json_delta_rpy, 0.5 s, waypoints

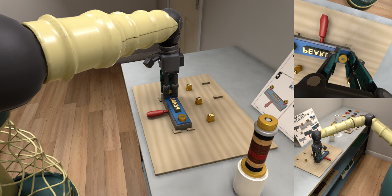R 798 34 57, 0 0 -100, -14 99 0, 27. Camera 747 -606 468, -4 82 -57, 100 -1 -8

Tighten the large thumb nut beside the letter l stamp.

{"arm": {"position": {"x": -0.5, "y": -0.7, "z": 0.1}, "rotation": {"roll": 0.0, "pitch": 0.0, "yaw": 37.5}, "grip": 0.02}}
